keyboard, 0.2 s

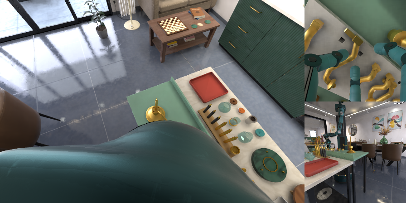R 310 882 13, 5 100 1, 55 -2 -83, 42, tips 0 -22 152, 38 22 152, -19 11 152. Base. Camera 1700, 0 89 46, 100 0 0

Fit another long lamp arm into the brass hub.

> a1 f4 q1
